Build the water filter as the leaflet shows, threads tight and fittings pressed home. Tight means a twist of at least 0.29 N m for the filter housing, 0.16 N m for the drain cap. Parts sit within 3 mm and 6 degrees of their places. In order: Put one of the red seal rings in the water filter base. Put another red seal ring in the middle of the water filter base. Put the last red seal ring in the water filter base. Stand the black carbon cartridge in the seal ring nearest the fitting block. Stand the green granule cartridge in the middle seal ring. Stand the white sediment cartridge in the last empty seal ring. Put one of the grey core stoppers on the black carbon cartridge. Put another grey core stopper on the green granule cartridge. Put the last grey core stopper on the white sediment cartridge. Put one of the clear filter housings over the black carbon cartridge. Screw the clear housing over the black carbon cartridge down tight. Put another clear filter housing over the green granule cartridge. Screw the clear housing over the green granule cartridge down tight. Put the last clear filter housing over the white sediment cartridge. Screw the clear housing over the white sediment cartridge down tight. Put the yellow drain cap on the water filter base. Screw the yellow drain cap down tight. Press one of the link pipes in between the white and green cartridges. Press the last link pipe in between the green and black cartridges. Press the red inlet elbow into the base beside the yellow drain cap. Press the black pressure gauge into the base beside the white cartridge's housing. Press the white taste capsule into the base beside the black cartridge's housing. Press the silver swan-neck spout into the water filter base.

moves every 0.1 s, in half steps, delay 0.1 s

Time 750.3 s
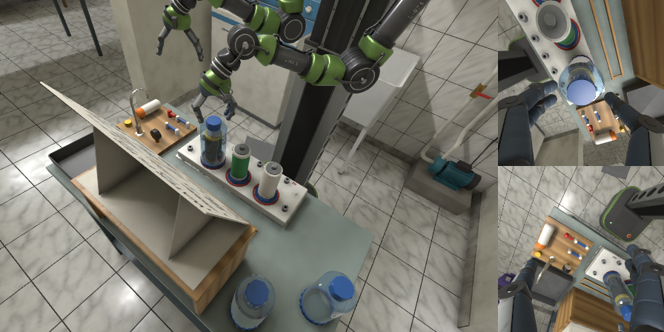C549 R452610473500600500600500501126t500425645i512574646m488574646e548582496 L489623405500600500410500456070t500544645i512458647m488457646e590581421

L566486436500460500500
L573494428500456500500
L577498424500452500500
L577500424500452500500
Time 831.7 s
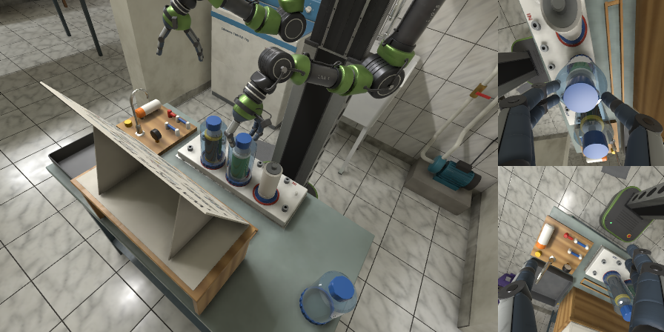C549 R452610473500600500600500501126t500425645i512574646m488574646e548582496 L513629389500600501421500438061t500539645i512461647m488461647e610584421

L501498501500458500500
hold
hold
hold
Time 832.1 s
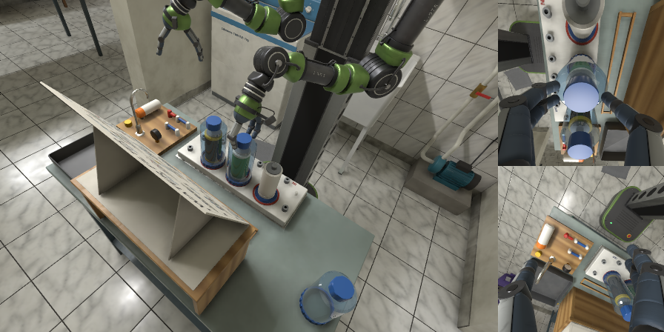C549 R452610473500600500600500501126t500425645i512574646m488574646e548582496 L512629389500600501437500422061t500539645i512461647m488461647e608584421

Lt500495501i500505500m500505500
hold
Lt500495500i500505500m500505500
Lt500495500i500505500m500505500
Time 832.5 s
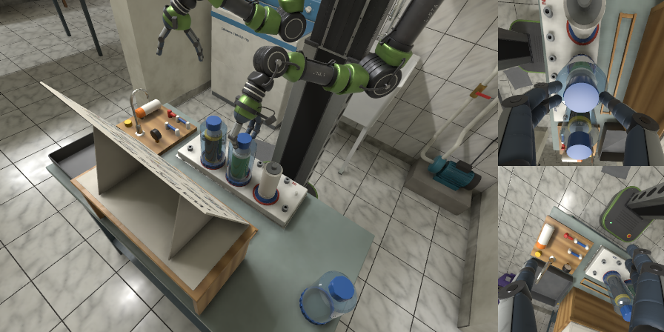C549 R452610473500600500600500501126t500425645i512574646m488574646e548582496 L513629389500600501438500422053t500535646i512465647m488465647e607584421

Lt500495500i500505500m500505500
Lt500495500i500505500m500505500
Lt500501500i500505500m500505500
Lt500501500i500505500m500505500
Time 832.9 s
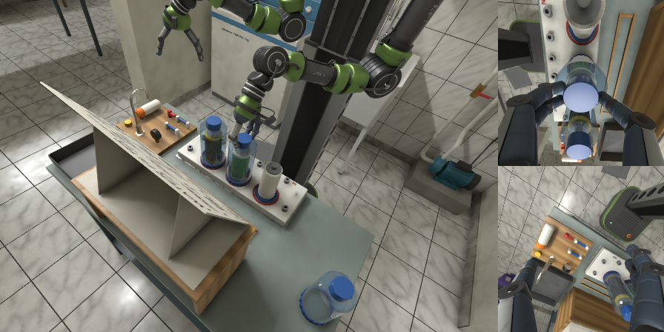C549 R452610473500600500600500501126t500425645i512574646m488574646e548582496 L512629389500600501437500422045t500532646i512470647m488470647e607584421

Li500501500m500505500
Lt500494499i500503499m500502499
Lt500484496i500509498m500508498
Lt500476493i500516496m500514496
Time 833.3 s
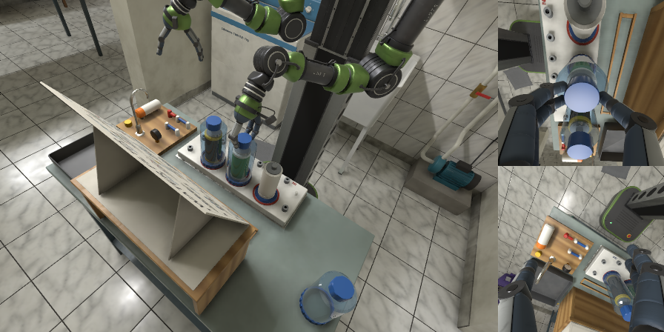C549 R452610473500600500600500501126t500425645i512574646m488574646e548582496 L513629389500600501437500422043t500532646i512472647m488472647e607584421

Lt500476492i500517495m500516495
Lt500476492i500518495m500518495
hold
Lt500477493i500519495
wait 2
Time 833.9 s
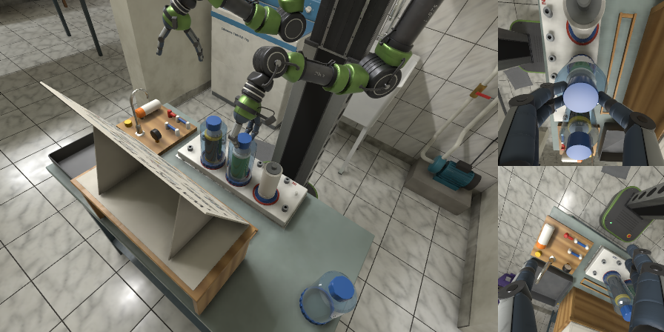C549 R452610473500600500600500501126t500425645i512574646m488574646e548582496 L512629389500600501437501422040t500530645i512473647m488473646e607584421

L503498503499504501500
L501498501499510501500
L501498501499520501500
L503498500500526500500
L503498500500532500500
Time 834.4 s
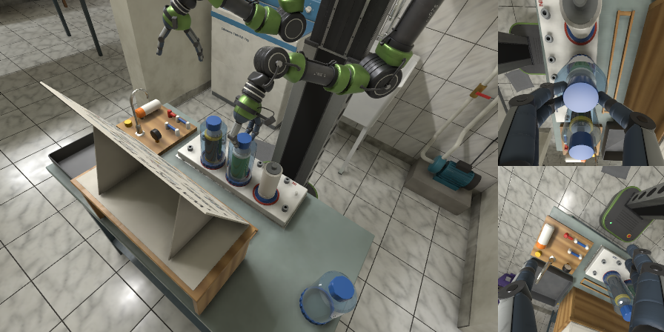C549 R452610473500600500600500501126t500425645i512574646m488574646e548582496 L512629389500600501433500426040t500530645i512472647m488473646e608584421

L503498500500534500500
L504498498499532501500
L504498498499526501500
L506498497499518501500i500521494m500515496
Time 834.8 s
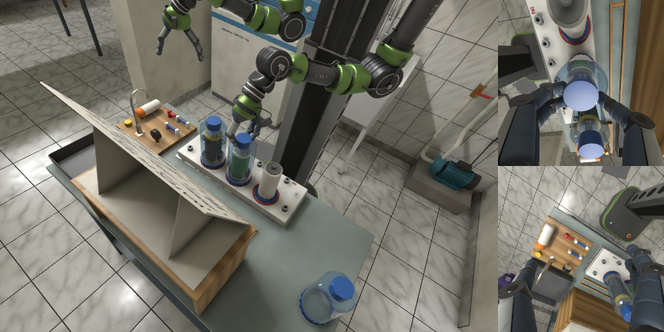C549 R452610473500600500600500501126t500425645i512574646m488574646e548582496 L512629389500600501422500437039t500529645i512471647m488475646e609584421

hold
hold
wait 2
Lt500489497i500511497m500507498
Lt500501500i500501500m500501500
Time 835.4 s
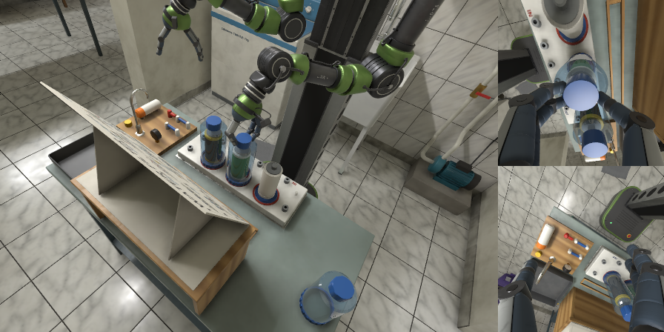C549 R452610473500600500600500501126t500425645i512574646m488574646e548582496 L512629390499600501420500440039t500529645i512471647m488475646e609584421

Lt500502500i500499500m500499500
Lt500503500i500498500m500498500
Lt500503500i500497500m500497500
Lt500508500i500493500m500490500
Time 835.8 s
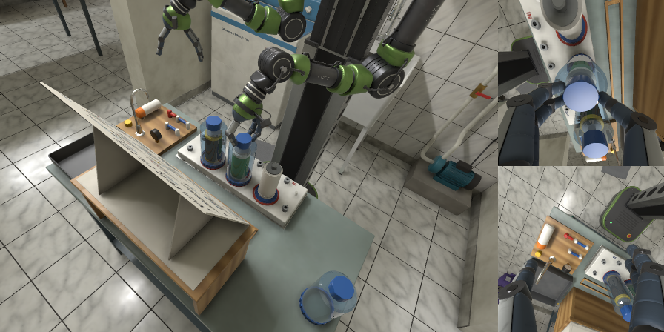C549 R452610473500600500600500501126t500425645i512574646m488574646e548582496 L512629389499600500419500441044t500532645i512469647m488472647e610584421

Lt500512500i500488499m500482499
L503500503
Lm500492500
Li500498500m500499500
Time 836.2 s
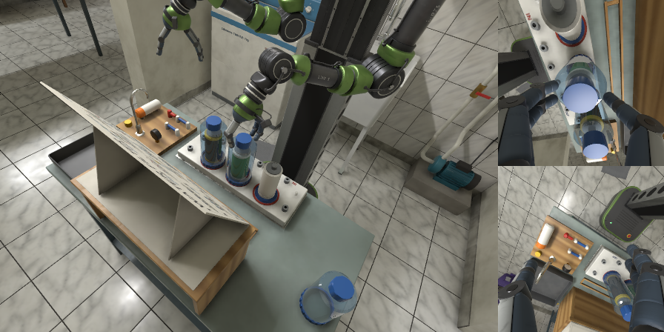C549 R452610473500600500600500501126t500425645i512574646m488574646e548582496 L513629389499600500419500442069t500543645i512458647m488456646e610584421

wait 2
L501490501
L503480500
L504464498
L508454494500496500500
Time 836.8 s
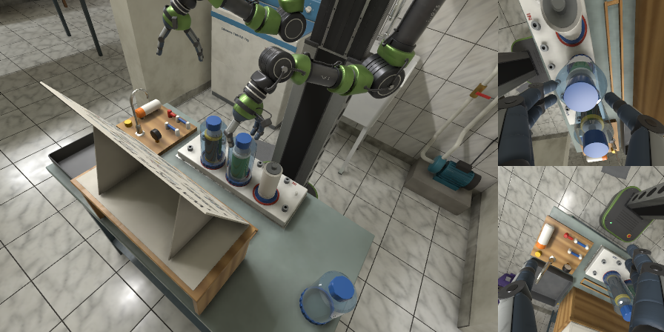C549 R452610473500600500600500501126t500425645i512574646m488574646e548582496 L513628389499600500419500442070t500544645i512457647m488457646e610584421

L520454481500486500500
L534466466500476500500
L547480448500464500500
L556490438500458500500
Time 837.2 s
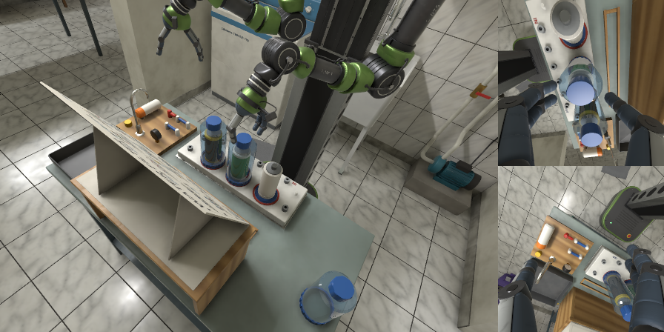C549 R452610473500600500600500501126t500425645i512574646m488574646e548582496 L515622387499600500422500437070t500544645i512457647m488457646e610584421

L560498430500454500500
L561500426499452499500
L563502425499450499500
L563502425499450499500
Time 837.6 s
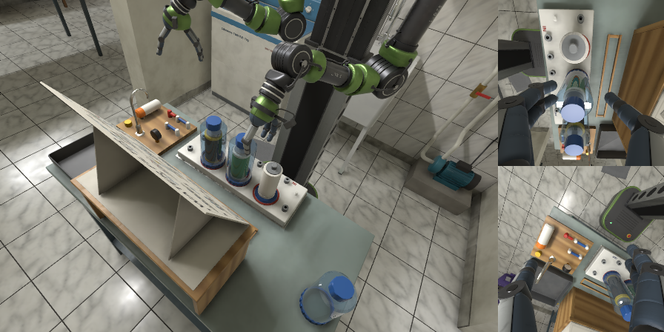C549 R452610473500600500600500501126t500425645i512574646m488574646e548582496 L523621376499600501439500421070t500544645i512457647m488457646e612584422

L563504422499454499500
L564504417499458499500
L562504408499466499500
L561504399500472500500
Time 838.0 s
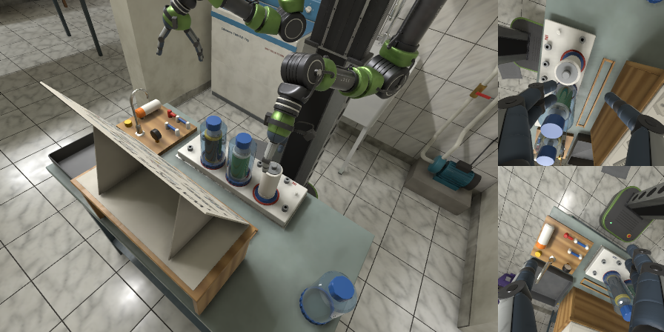C549 R452610473500600500600500501126t500425645i512574646m488574646e548582496 L533622364499600500461500408070t500544645i512457647m488457646e613584421

L561506391500478500500
L561508385499482499500
L562510384499484499500
L559510384499484499500
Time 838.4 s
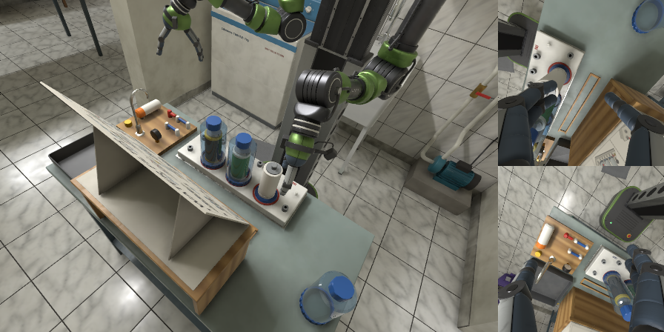C549 R452610473500600500600500501126t500425645i512574646m488574646e548582496 L542623347499600501474501403070t500544645i512457647m488457646e611584419

L561510382497484500500
L559510384497484500500
L561510382497484500500
L559510384499486499500
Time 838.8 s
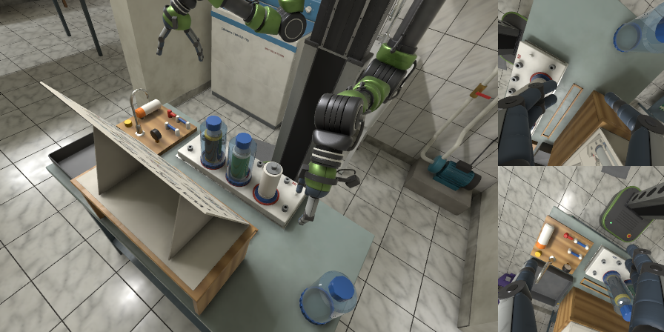C549 R452610473500600500600500501126t500425645i512574646m488574646e548582496 L551625328499600501482501402070t500544645i512457647m488457646e607583412

L561510382500486500500
L561510382499484499500
L559510384497484500500
L555512391497486500500
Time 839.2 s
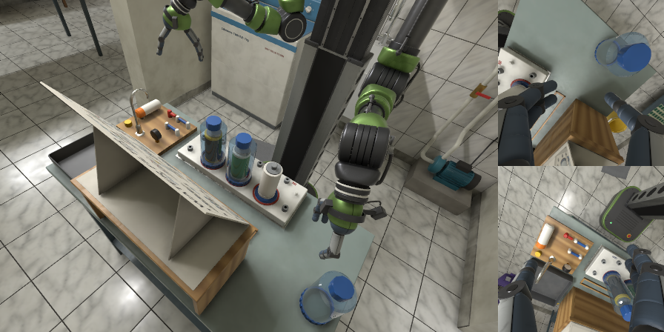C549 R452610473500600500600500501126t500425645i512574646m488574646e548582496 L560627310500600501490501400070t500544645i512457647m488457646e604581402

L548516406497488500500
L540524423499490499500
L527532446
L518540465
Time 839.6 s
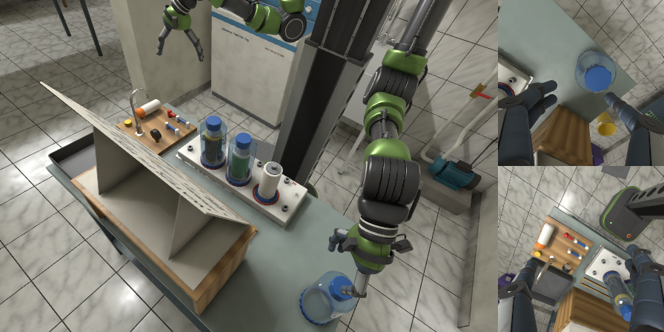C549 R452610473500600500600500501126t500425645i512574646m488574646e548582496 L568629294500600500498500400070t500544645i512457647m488457646e602577391

L512544478
L508544485499500501500
L505538491
L503528494
